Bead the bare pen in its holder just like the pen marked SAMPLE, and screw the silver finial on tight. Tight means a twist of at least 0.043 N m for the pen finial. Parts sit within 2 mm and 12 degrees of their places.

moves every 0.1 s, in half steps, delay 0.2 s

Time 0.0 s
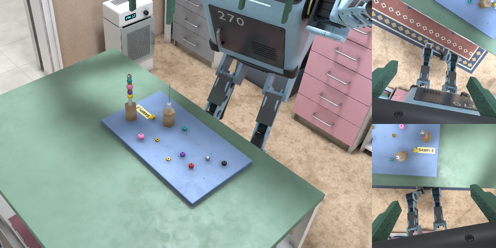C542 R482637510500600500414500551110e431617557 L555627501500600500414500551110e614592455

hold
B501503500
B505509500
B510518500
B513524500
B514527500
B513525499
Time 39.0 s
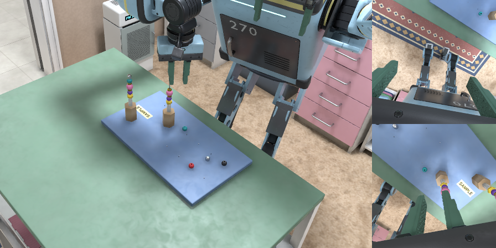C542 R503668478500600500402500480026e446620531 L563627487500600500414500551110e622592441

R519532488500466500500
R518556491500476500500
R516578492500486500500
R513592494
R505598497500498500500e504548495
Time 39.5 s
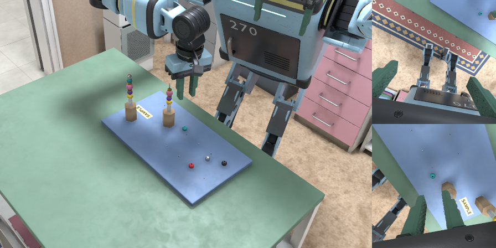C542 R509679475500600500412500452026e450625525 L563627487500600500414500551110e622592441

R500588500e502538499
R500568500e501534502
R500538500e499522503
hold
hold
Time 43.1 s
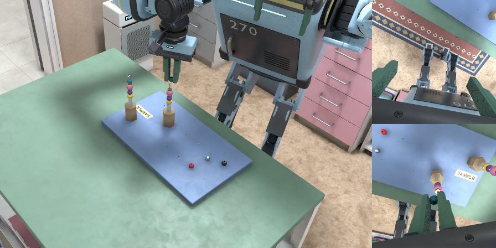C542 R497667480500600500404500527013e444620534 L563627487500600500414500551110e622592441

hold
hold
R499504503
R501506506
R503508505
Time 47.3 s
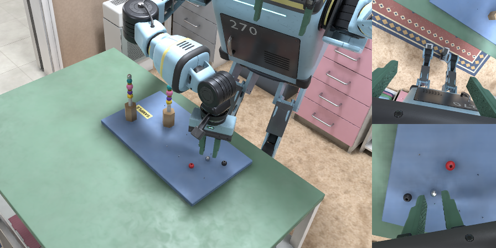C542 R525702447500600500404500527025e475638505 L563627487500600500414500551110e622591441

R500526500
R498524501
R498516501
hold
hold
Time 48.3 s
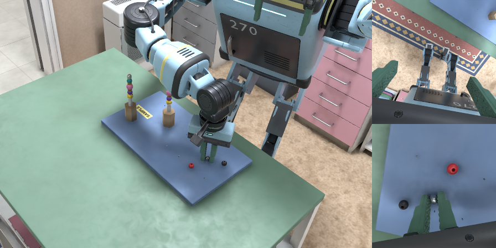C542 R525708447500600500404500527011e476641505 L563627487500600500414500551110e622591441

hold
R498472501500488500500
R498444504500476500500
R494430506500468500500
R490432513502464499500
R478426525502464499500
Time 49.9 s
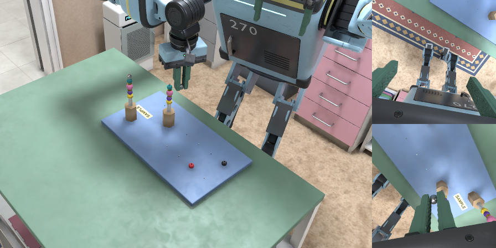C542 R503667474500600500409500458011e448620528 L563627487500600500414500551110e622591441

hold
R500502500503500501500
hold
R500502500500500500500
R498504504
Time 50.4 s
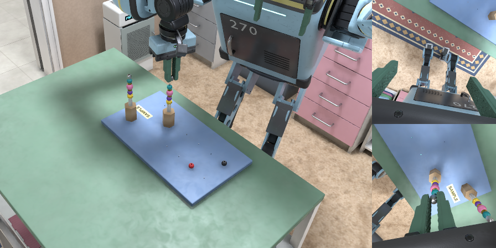C542 R498667481500600500413500451011e444621535 L563627487500600500414500551110e622591441

R494508506
R494510506
R496508505
R499508503
R498510501
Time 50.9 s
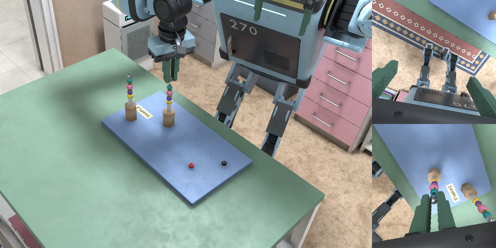C542 R497669481500600500413500451011e443622536 L563627487500600500414500551110e622591441

R498510501
R500508500
R502508499
R502508499
R500500500
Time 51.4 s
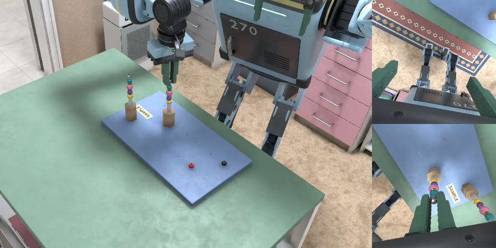C542 R497671482500600500413500451011e442623536 L563627487500600500414500551110e622591441

hold
hold
hold
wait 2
R500500500500544500505
R500500500500590500500
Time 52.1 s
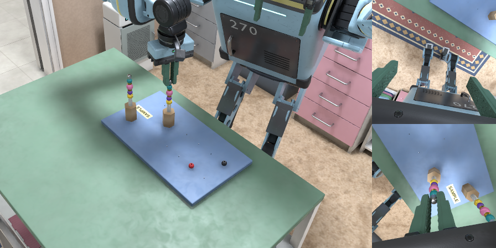C542 R497671482500600500413500451011e442624536 L563627487500600500414500551110e622591441

R500500500500606500500
R500500500500608500500e499488503
R500500500500606500500
R500500500500606500500
R499500498500608500500e499490503
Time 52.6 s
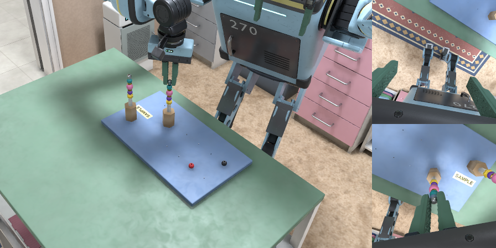C542 R497671482500600500402500522011e442622536 L563627487500600500414500551110e622591441

R499502498500608500500
R500502500500608500500
R498500501500606500500e501488502
R498500501502608499500
R498502501502608499500
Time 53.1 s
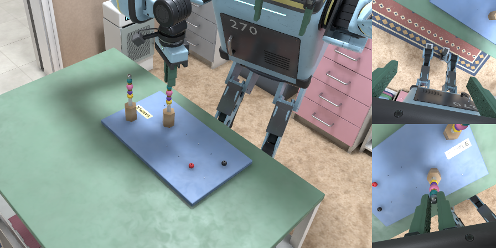C542 R497671482500600500467500594011e443620537 L563627487500600500414500551110e622591441

R500502500500608500500e501486502
R500502500501608502500
R500502500501606502500
R500500500500606500500
R500500500500606500500e500484504
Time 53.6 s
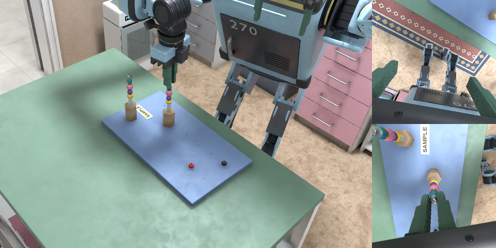C542 R497671482500600500562500578011e443617537 L563627487500600500414500551110e622591441

R500500500500608500500
R501500502500608500500
R501500502500608500500
R500500500500608500500e504486500
R500502500500608500500
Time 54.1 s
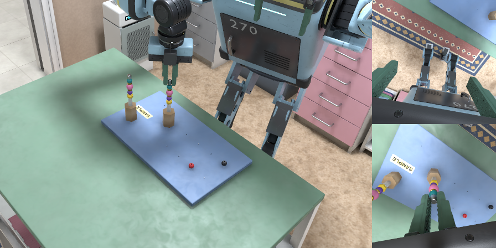C542 R497671482500600500599500489011e443614538 L563627487500600500414500551110e622591441

R498500501500608500500
R498500501502608499500e504482502
R500502500502606499500
R500502500501606502500
R500500500501608502500
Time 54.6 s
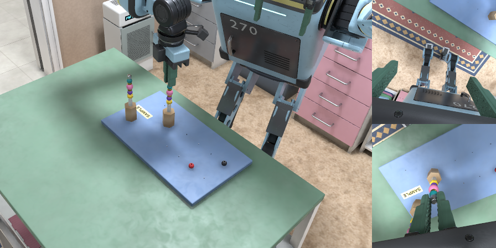C542 R497671482501600500543499410011e444610538 L563627487500600500414500551110e622591441

R500500500502602499500
R500500500502562499500
R500500500500522500500e503492501
hold
hold
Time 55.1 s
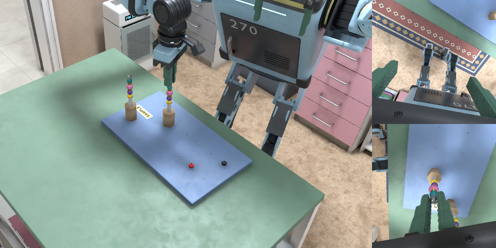C542 R497671482500600500459500409011e445607538 L563627487500600500414500551110e622591441

R500500500500454500514
R500500500500410500509
R500502500500394500500e496516498
R500502500500394500500
R500500500500392500500
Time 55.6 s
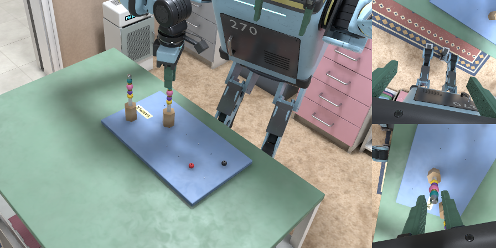C542 R497671482500600500488500401020e445608538 L563627487500600500414500551110e622591441

R499498498500394500500e497510499
R499500498500394500500
R500500500500392500500
R500500500500392500500e496514500
R500500500500394500500
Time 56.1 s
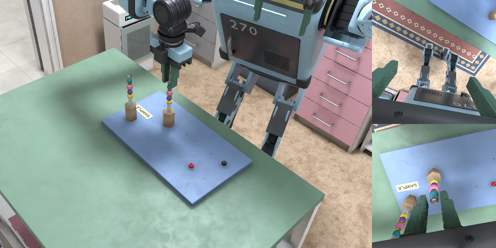C542 R497671482500600500577500437020e444612537 L563627487500600500414500551110e622591441

R500500500499394498500e497508502
R500500500499392498500
R500500500500392500500
R501502502500394500500
R501500502500394500500e497506502
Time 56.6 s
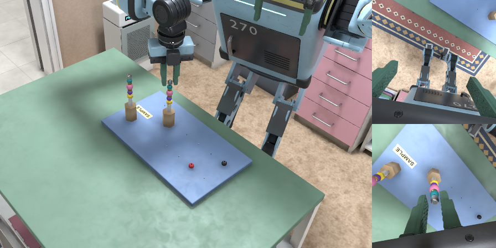C542 R497671482501600500595499532020e443615537 L563627487500600500414500551110e622591441

R500498500498392501500
R500500500500392500500
R500502500500394500500
R499500498500394500500e501508497
R500500500500392500500
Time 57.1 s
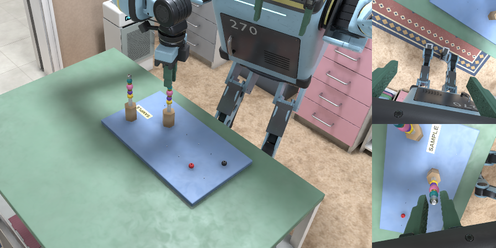C542 R497671482500600500523500597020e443618537 L563627487500600500414500551110e622591441

R501500502500392500500
R500500500500394500500e501508497
R500500500500394500500
R500500500500394500500
R500500500500392500500e498504501
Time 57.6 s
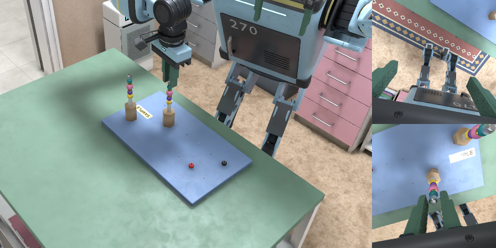C542 R497671482500600500430500571020e443621537 L563627487500600500414500551110e622591441

R500500500500406500488
R500500500500482500500
R500500500500564500500
R500500500500602500500
R500502500500608500497e501486502
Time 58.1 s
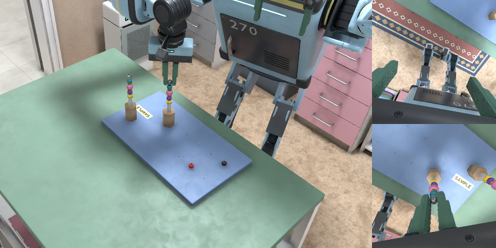C542 R497671482500600500400500506011e442623536 L563627487500600500414500551110e622591441

R500502500500608500497
R499500498500608500497
R497500499500610500497
R498502501500608500497e501488502
R500502500500608500504
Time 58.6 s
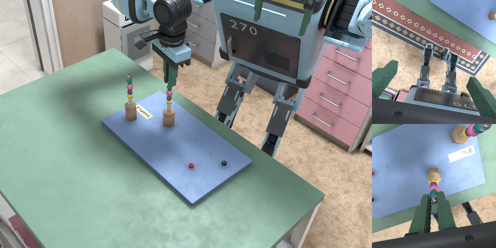C542 R497671482500600500450500587011e443620537 L563627487500600500414500551110e622591441

R500502500500608500500
R500502500500608500500
R500502500500608500500e501486502
R501500502500608500500
R501500502500608500500
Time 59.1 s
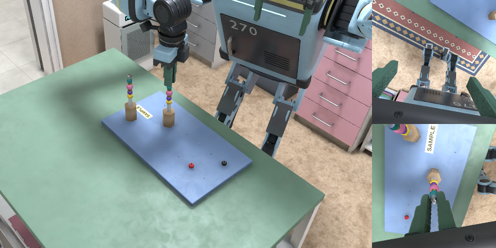C542 R497671482500600500548500588011e443618537 L563627487500600500414500551110e622592441

R500500500500608500500e503488501
R500500500502608499500
R500500500502608499500
R500500500500608500500e502482503
R500500500500608500500
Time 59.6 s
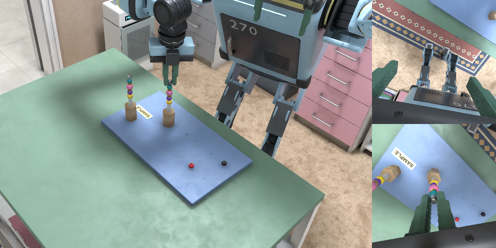C542 R497671482500600500600500505011e443615537 L563627487500600500414500551110e622591441

R500500500500608500500
R500502500500608500500
R500502500500608500500
R500502500502608499500e504482502
R500500500502608499500
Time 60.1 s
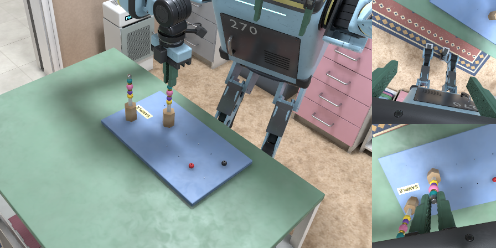C542 R497671482500600500557499418011e444611538 L563627487500600500414500551110e622591441

R500500500500608500500
R500502500500600500500
R500502500500562500500
R500500500500524500500
hold
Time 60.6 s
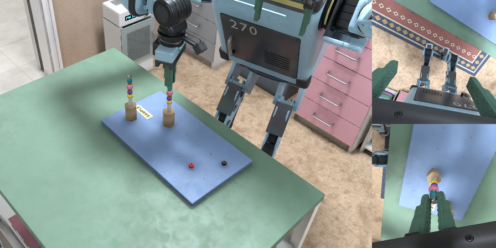C542 R497671482500600499462500407011e445607538 L563627487500600500414500551110e622591441

hold
R500500500500454500514
R500500500500408500509e497510499
R500500500500394500500
R500500500500394500500
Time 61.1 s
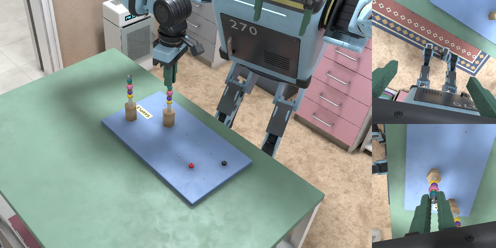C542 R497671482500600499465500406011e445608538 L563627487500600500414500551110e622591441

R500500500501392502500e498512497
R500500500500392500500
R500502500500390500500
R498502501500392500500e497512499
R500500500500392500500
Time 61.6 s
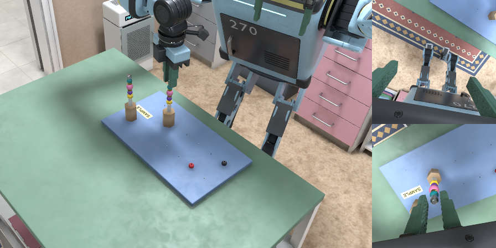C542 R497671482500600500561500421020e444611538 L563627487500600500414500551110e622591441

R500498500498392501500
R500500500500392500500e497512499
R500500500500392500500
R500500500499392498500
R500500500500392500500e497506499
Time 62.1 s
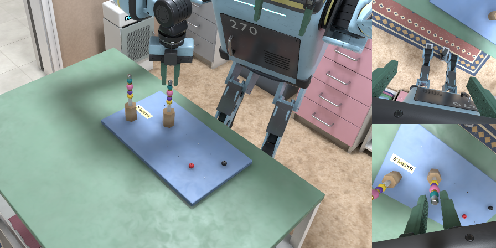C542 R497672482500600500599500510020e443615537 L563627487500600500414500551110e622591441

R499500498500392500500
R501500497500392500500
R500502500500392500500
R501500502500392500500e498504501
R501500502500392500500
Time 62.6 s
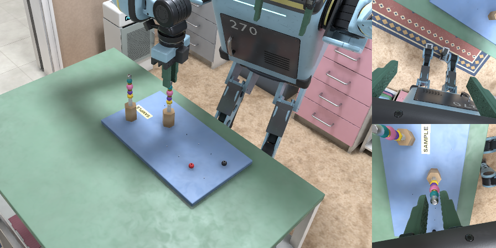C542 R497671481500600500543500590020e443618537 L563627487500600500414500551110e622591441

R500500500500392500500
R500502500500392500500
R500500500500392500500
R500500500500392500500e498504501
R500500500500392500500
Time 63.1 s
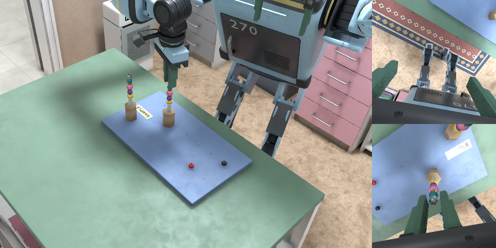C542 R497672482500600500446500584020e443621537 L563627487500600500414500551110e622591441

R500498500500392500500
R500500500500406500488
R500500500500482500500
R500500500500562500500e499488503
R500500500500600500500
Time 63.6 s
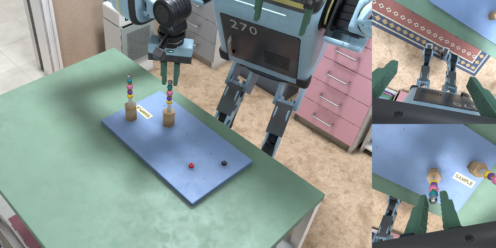C542 R497671482500600500400500502013e442623536 L563627487500600500414500551110e622591441

R500500500500610500500
R498500501500610500497
R498500501500608500497e501488502
R498500501500608500504
R500500500500608500500
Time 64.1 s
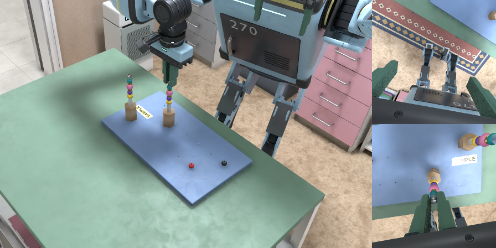C542 R497671482500600500434500575011e442621537 L563627487500600500414500551110e622591441

R500500500502608499500e503490498
R500500500502608499500
R500500500501608502500
R500500500501608502500e501484502
R500500500500608500500
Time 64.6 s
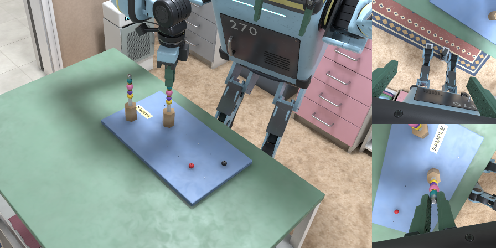C542 R497671482501600500529500596011e443619537 L563627487500600500414500551110e622592441

R498502501500608500500
R500502500500608500500
R500502500500608500500e504486500
R500500500502608499500
R501500502502608499500
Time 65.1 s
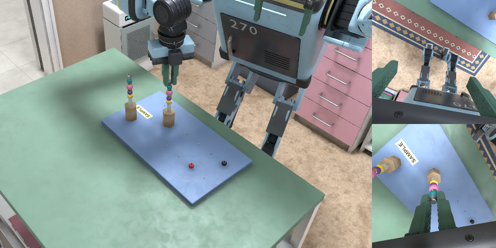C542 R497672482500600500597500526011e443616537 L563627487500600500414500551110e622591441

R500500500500608500500e504486500
R500500500500608500500
R500500500500608500500
R500500500500608500500e502484503
R500500500500606500500
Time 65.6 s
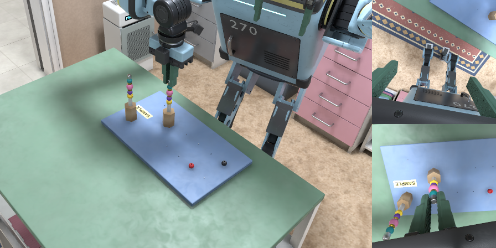C542 R497672482500600500573500431011e444612538 L563627487500600500414500551110e622591441

R500500500502608499500
R500500500502608499500e504482502
R500500500500600500500
R500500500500564500500
hold
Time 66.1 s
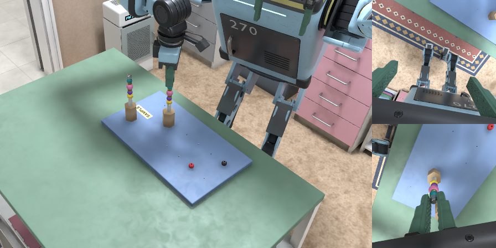C542 R497672482500600500480500402011e445608538 L563627487500600500414500551110e622591441

hold
hold
R500500500500454500515
R501502502500410500509
R500502500500394500500
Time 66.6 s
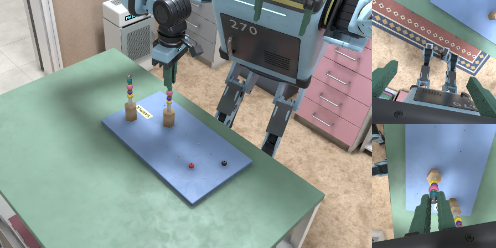C542 R497672482500600500454500411011e445607538 L563627487500600500414500551110e622591441

R500500500500392500500e497510499
R500500500500392500500
R500500500498392501500
R500500500498394501500
R500500500500392500500e497510499
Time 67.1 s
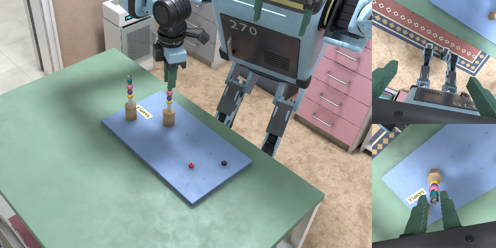C542 R497672482500600500544500410020e444611538 L563627487500600500414500551110e622592441

R500502500500392500500
R500500500500392500500
R498500501500392500500
R498500501500392500500e497510499
R500500500500392500500
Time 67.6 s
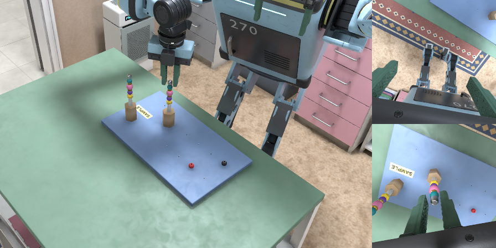C542 R497672482500600500600500490020e443615537 L563627487500600500414500551110e622591441

R502500499500392500500
R502500499500392500500e501504497
R500500500500392500500
R498500501500392500500
R498500501500392500500
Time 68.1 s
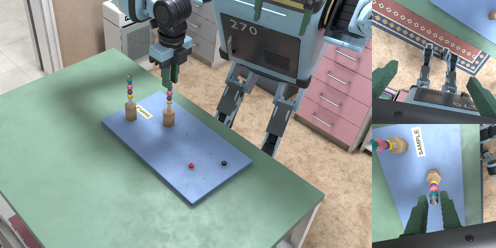C542 R497672482500600500561500579020e443617537 L563627487500600500414500551110e622591441

R500500500500392500500e497508502
R500500500500394500500
R500500500500394500500
R500500500500392500500
R500500500500392500500e498504501
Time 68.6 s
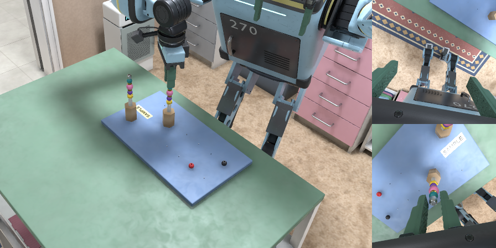C542 R497672482500600500465500594020e443620537 L563627487500600500414500551110e622591441

R500500500500392500500
R500500500500392500500
R500500500500408500488
R500500500500482500500
R502500499500564500500e502492499
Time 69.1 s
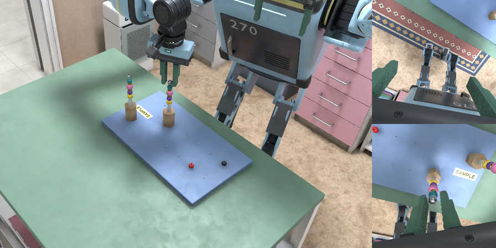C542 R497672482500600500402500519020e442623537 L563627487500600500414500551110e622591441

R502500499500602500500
R500500500500608500500e501484502
R500502500500608500497
R500502500500608500497
R499502498500608500500
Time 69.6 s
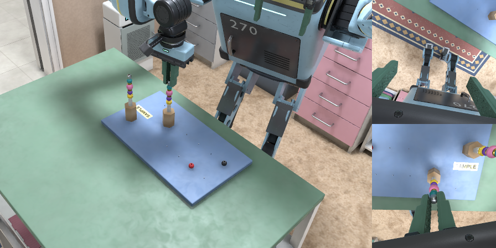C542 R497672482500600500420500560011e442621537 L563627487500600500414500551110e622591441

R499502498500608500500e499490503
R500500500500608500500
R498500501500608500500
R498500501500608500500e501488502
R500500500500608500500
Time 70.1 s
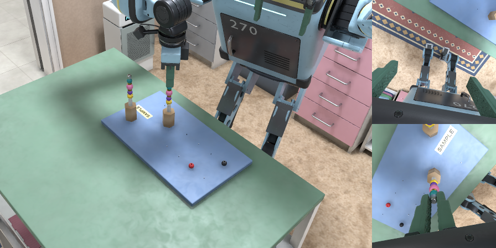C542 R497672482500600500509500600011e443619537 L563627487500600500414500551110e622591441

R500500500500608500500
R500500500500608500500e501488502
R501500502500608500500
R501500502500608500500
R498500501500608500500e504488500
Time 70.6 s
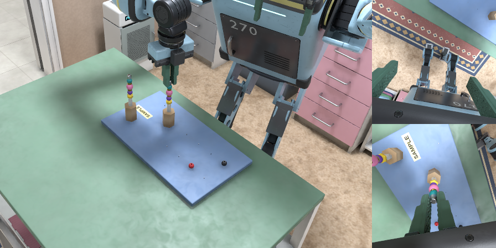C542 R497672482500600500590500544011e443616537 L563627487500600500414500551110e622591441

R500500500500608500500
R500500500502608499500
R500500500502610499500e506482499
R500500500501610502500
R500500500501608502500
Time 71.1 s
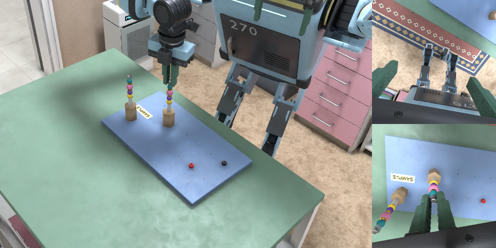C542 R497672482501600500585499447011e443614538 L563627487500600500414500551110e622592441

R500500500500608500500
R498500501500608500500e504484502
R500500500500608500500
R500500500500600500500
R500500500502564499500
